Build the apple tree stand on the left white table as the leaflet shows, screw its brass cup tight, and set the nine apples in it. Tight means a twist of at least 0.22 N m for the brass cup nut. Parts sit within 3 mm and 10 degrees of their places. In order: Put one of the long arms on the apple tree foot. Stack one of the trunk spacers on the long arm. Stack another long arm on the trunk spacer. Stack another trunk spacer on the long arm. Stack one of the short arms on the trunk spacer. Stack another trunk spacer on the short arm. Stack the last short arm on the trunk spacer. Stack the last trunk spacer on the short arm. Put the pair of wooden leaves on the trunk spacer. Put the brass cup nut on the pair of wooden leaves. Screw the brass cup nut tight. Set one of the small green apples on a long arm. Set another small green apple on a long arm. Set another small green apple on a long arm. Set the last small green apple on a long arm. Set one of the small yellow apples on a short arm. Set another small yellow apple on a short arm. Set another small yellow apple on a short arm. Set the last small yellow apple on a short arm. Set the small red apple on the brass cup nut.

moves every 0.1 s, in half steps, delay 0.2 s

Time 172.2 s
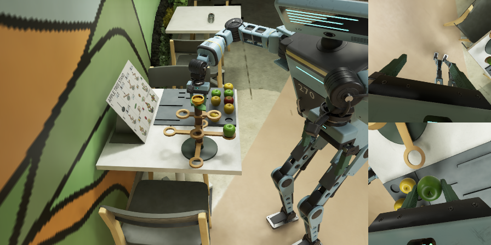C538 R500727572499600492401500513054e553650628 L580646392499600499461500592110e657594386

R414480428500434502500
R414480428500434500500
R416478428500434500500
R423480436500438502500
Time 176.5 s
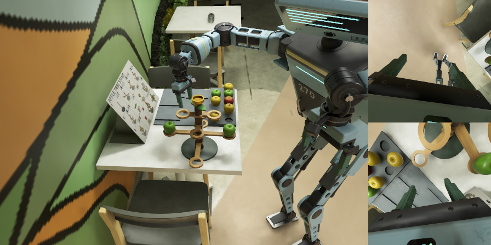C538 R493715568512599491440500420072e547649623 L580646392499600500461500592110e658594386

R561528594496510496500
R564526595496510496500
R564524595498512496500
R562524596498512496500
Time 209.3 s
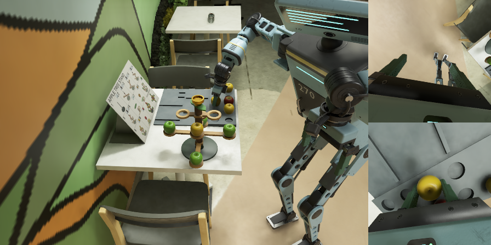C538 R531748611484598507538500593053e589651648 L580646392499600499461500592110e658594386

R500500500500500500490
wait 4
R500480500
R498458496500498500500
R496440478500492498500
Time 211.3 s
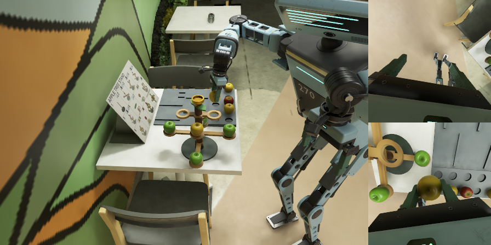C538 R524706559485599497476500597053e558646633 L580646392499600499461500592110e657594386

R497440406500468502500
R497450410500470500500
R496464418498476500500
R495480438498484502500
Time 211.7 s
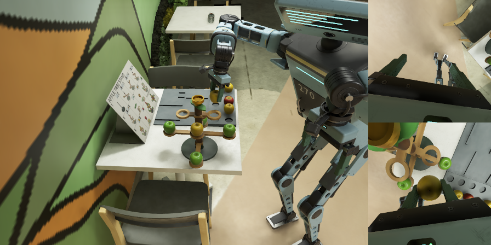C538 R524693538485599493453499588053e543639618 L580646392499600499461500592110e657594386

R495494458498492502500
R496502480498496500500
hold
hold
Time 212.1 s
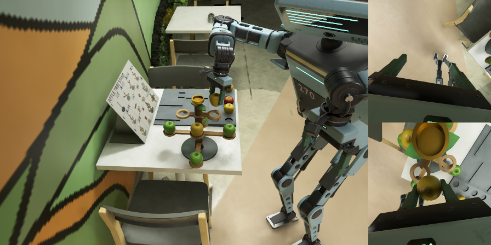C538 R523690528485598491446500584053e538638610 L580646392499600499461500592110e657594386

hold
hold
R492504481e491490483
R487510463
R487520459
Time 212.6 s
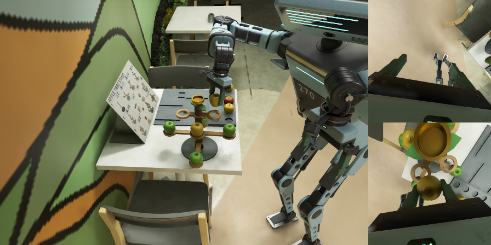C538 R522691528485598490446500584053e537637608 L580646392499600499461500592110e658594386

R489532467
R495530482
R500524496
R502514500
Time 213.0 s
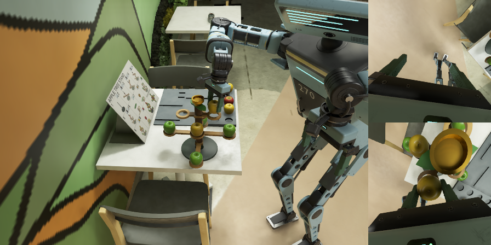C538 R520696520486599491446500584053e534639601 L580646392499600499461500592110e657594386

hold
hold
hold
R500502502500500500514
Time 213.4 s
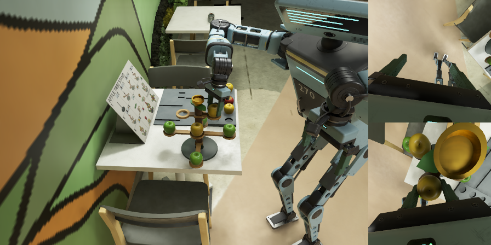C538 R520698520485598490446500584053e534639601 L580646392499600499461500592110e658594386

hold
hold
hold
hold
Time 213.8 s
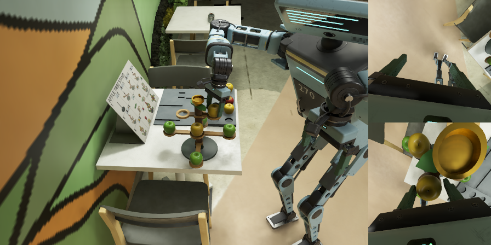C538 R520698520485598490446500584067e534640601 L580646392499600499461500592110e657594386

hold
R502478500
R507458508500498500505
R519456535500484500500
R531470566500470502500
R527504590498462502500
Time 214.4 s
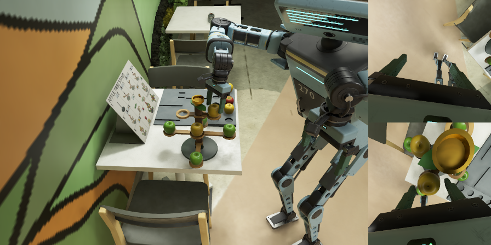C538 R522692523486598490441500581072e536637605 L580646392499600500461500592110e658594386

R516542601496458502500
R508564602496460502500
R506568598496464502500
R509570596494466502500
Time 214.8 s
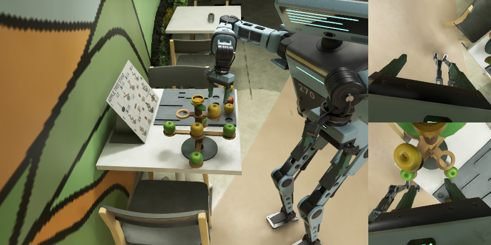C538 R526698544487598483420500560072e552644628 L580646392499600500461500592110e658594386

R515570595492468505500
R525566594490470505500
R537564593488470505500e618508553
R547560591486472505500e621506541
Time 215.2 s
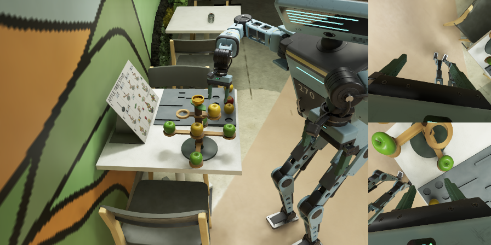C538 R529712563489597476409500541072e569648640 L580646392499600500461500592110e658594386

R555558586484474503500e619502529
R558556576486476503500e600498516
R555556564488480503500
R537546539492488503500
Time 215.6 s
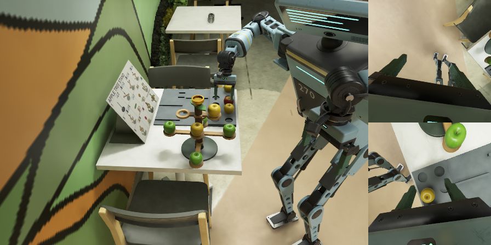C538 R540726583493593464402501522072e596649649 L580646392499600500461500592110e658594386

R520538521496492500500
R507522508
hold
hold
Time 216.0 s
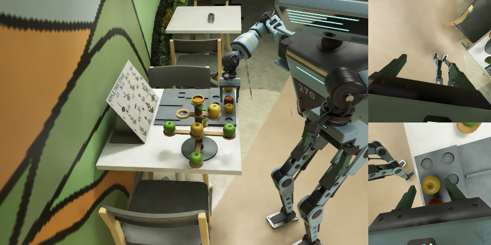C538 R547735590495591458401500513072e606648651 L580646392499600499461500592110e658594386

hold
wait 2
R500516498
R500534496
R500540498
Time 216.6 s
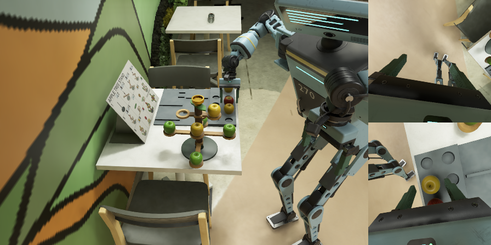C538 R547736590495591458401500513072e605649650 L580646392499600499461500592110e657594386

R502540498
R502536500e468494496
R500530500e468490496
R500518500
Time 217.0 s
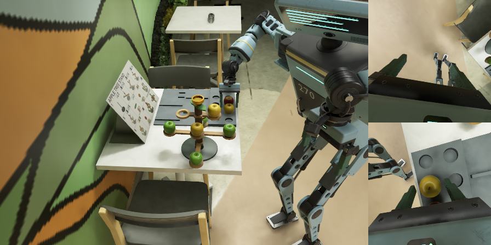C538 R547745589495591458401500513072e598648650 L580646392499600499461500592110e658594386

hold
hold
R500498500500500500460
R498500500500500500460
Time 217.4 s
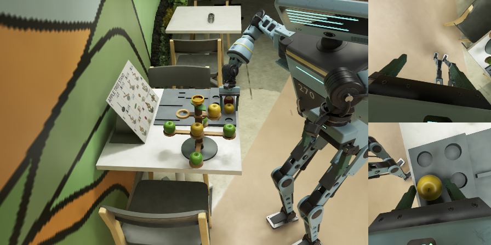C538 R547748590495591459401500513072e595648649 L580646392499600499461500592110e657594386

R498500500500500500460
R500500500500500500460
R500500500500500500490
R500500500500500500490
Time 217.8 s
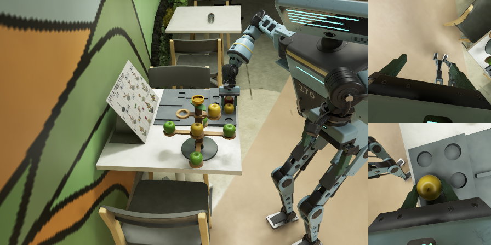C538 R547748590495591459401500513053e595648649 L580646392499600499461500592110e657594386

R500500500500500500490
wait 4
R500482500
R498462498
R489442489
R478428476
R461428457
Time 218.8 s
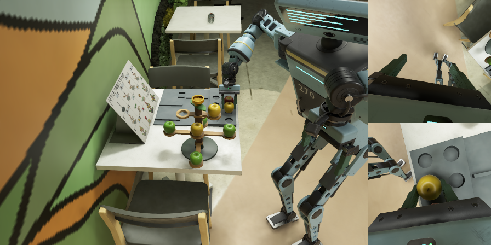C538 R547742589495591459401500513053e599647650 L580646392499600499461500592110e657594386

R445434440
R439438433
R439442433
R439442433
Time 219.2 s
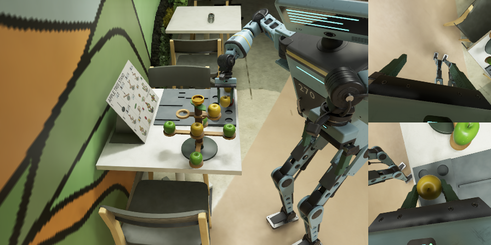C538 R539728581495591459401500513055e594647649 L580646392499600499461500592110e658594386

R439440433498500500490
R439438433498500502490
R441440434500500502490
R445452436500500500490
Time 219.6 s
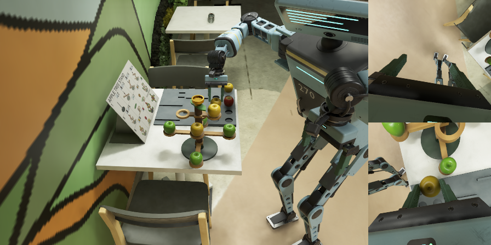C538 R523713564495591458401500513050e573648642 L580646392499600499461500592110e657594386

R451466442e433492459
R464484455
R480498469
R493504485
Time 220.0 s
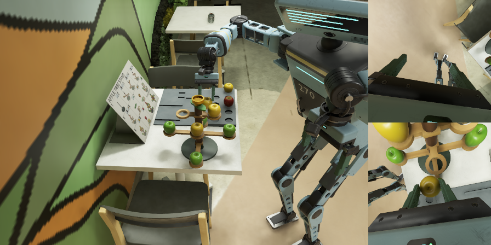C538 R512703550495591458401500512050e559647634 L580646392499600499461500592110e657594386

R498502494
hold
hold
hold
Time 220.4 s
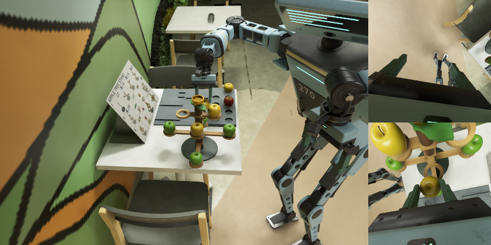C538 R510703548495591458401500512049e557647632 L581646392499600499461500592110e657594386

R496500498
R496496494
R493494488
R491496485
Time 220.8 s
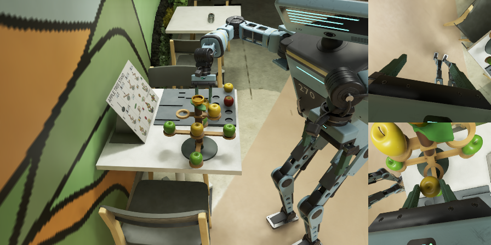C538 R510703547495591458401501512049e557647632 L580646392499600499461500592110e657594386

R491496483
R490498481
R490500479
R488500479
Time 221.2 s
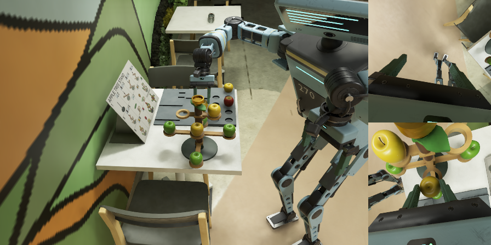C538 R508702544495591458401500512049e554647630 L580646392499600499461500592110e658594386

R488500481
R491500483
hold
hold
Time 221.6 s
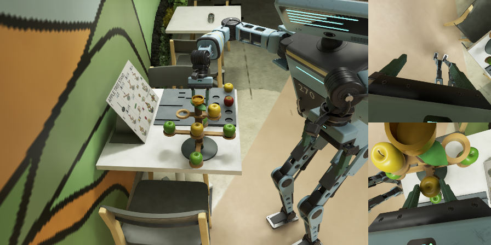C538 R505702539495591458401500512049e550647626 L580646392499600499461500592110e658594386

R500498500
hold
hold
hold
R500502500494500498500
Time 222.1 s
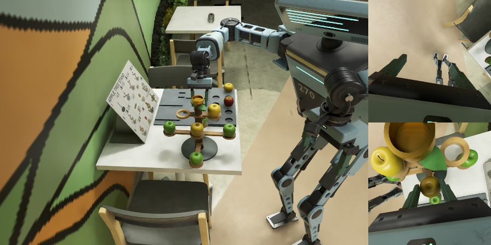C538 R505702538495591458401500512049e550647625 L580646392499600499461500592110e658594386

R500502502488500497500
R500504504486500497500
R500504504486500497500
R500506502488502497500
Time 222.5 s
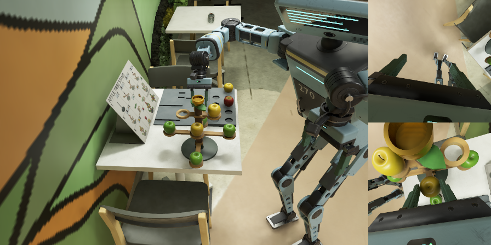C538 R505703539496587452401503512049e551648627 L580646392499600499461500592110e658594386

R500510502492502499500
R500514502
R500514500
R500512500
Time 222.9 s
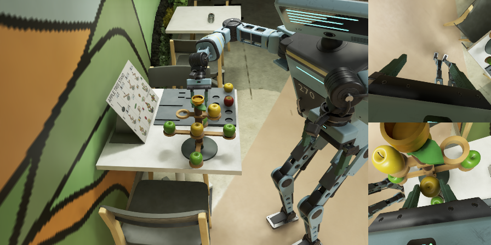C538 R505705539497584446401504513049e553649629 L580646392499600499461500592110e658594386

hold
hold
hold
R498506498500500500518
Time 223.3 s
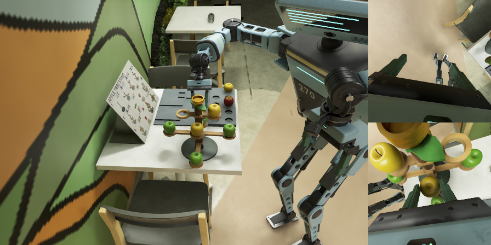C538 R505705539497584446401505513049e553649629 L580646392499600499461500592110e657594386

hold
hold
R500498500
hold
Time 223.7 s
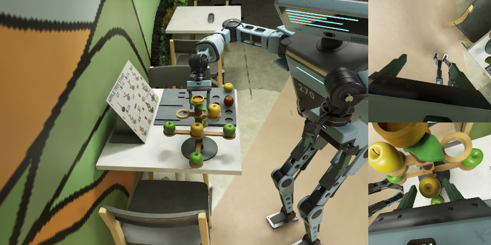C538 R505706539497584446401505513067e553649629 L580646392499600499461500592110e658594386

hold
hold
R501482510
R502464524500498500505
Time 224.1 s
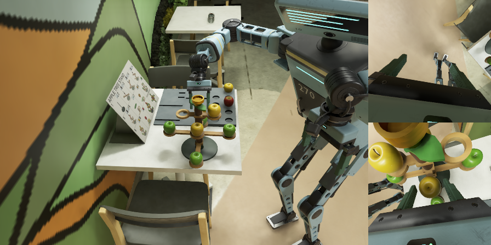C538 R505706539497584446401505513067e553649629 L580646392499600499461500592110e658594386

R514462553502494500500
R530476580504490502500
R542500597506486502500
R548522607506484500500
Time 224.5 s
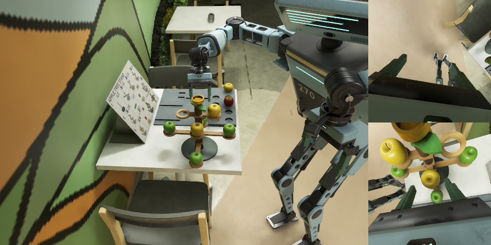C538 R509699550499585447400504509072e561648635 L580646392499600500461500592110e658594386

R552532606506484500500
R552536606508486499500
R550536606508486501500e579502532
R550536606506484502500e578506526
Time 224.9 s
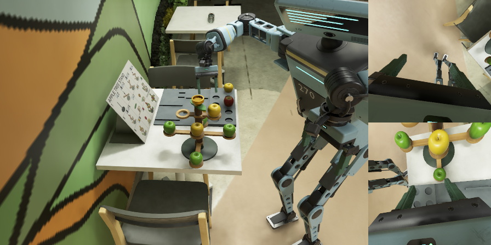C538 R520705574504587452400503497072e579647645 L580646392499600500461500592110e658594386

R550536606506484502500
R550536606506484502500
R550536606508484501500
R550534606508484501500e561498507
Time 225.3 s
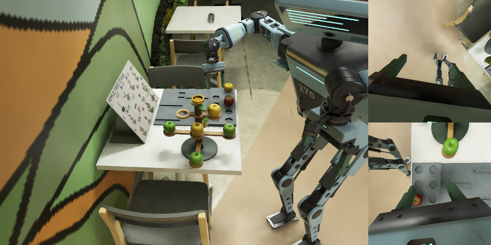C538 R531714597508590456401502485072e596647650 L580646392499600500461500592110e658594386

R550534606506484502500e554504504
R550534606506484502500
R550536606508484503500
R548538605506484504500
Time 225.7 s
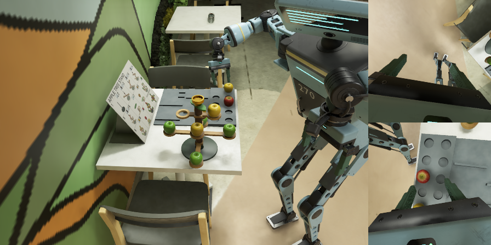C538 R541720618511591461403501475072e606647651 L580646392499600500461500592110e658594386

R543544595506486502500e526506500
R538548581506488502500
R524544552504492502500
R512536525502496502500
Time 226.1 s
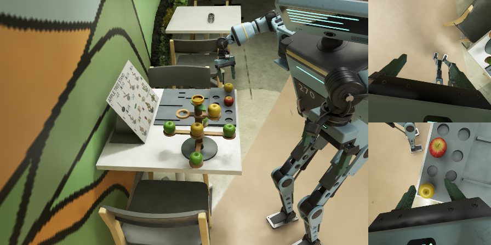C538 R552729640513593467406500465072e614647651 L580646392499600499461500592110e658594386

R503520508502498502500
hold
hold
hold
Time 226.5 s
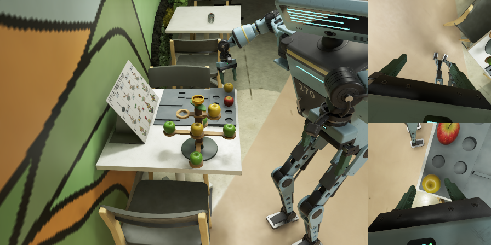C538 R554736645513594468408500462072e614648651 L580646392499600499461500592110e658594386

hold
R498516498
R496532496
R498538496e484512499
R500540498e486514499
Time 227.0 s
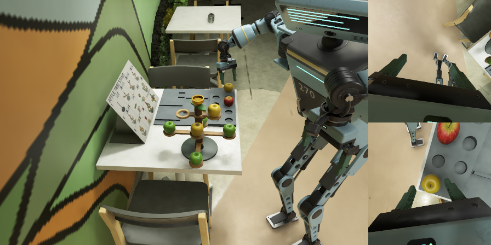C538 R554737645513594469408500462072e613648651 L580646392499600499461500592110e658594386

R500536500e486512499
R500528500e488508499
R500518502 Le500498500
Re500500500
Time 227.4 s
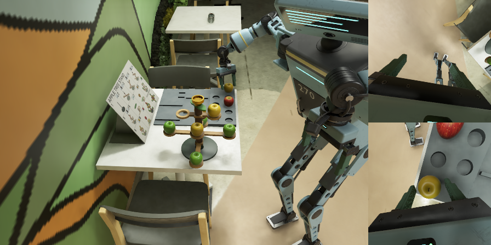C538 R554747645513594468408500462072e608652650 L580646392499600499461500592110e657595386

hold
R502502500500500500460
R500498498500498500460
R500500500500500500460
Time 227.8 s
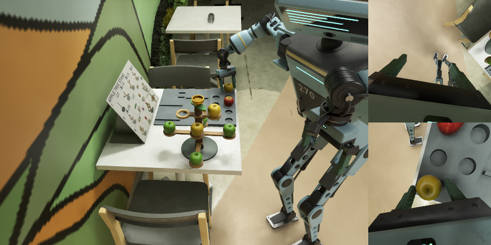C538 R554748645513594468408500462072e608652650 L580646392499600499461500592110e657594386

R500500500500500500490
R500500500500500500490
R500500500500500500490
R500500500500500500490
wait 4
R500480500
R498458496
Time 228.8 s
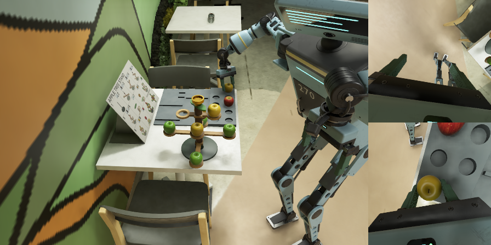C538 R554748645513594469408500461054e608652650 L580646392499600499461500592110e658594386

R486440479500496500500
R469430456500492500500e502488500
R453434435500490498500e478496500
R444446422500488498500e458496499
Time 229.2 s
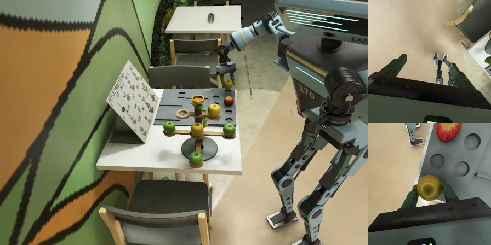C538 R552738641513594469409500459054e610648651 L580646392499600499461500592110e657594386

R439454414498486500500e446498498
R437458413498488500500e437502495
R437458411500488500500e433504491
R439458410500488500500
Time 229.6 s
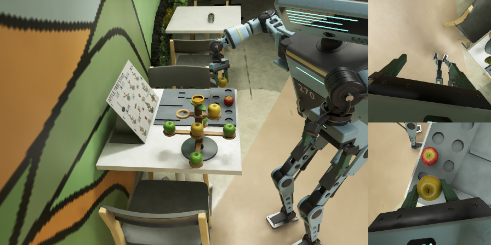C538 R539726624517594470413500451054e599648650 L580646392499600499461500592110e658594386

R439458412498488500500
R437460411498488500500
R437460411500486500500
R437460411500486500500
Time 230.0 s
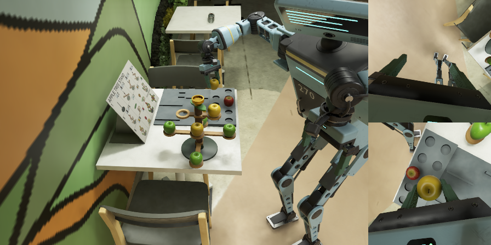C538 R525716604520594472418500443054e582648646 L580646392499600499461500592110e657594386

R439460412500488500500
R439460412500488500500e416490450
R437458413500488502500e415484440
R435458413500488502500
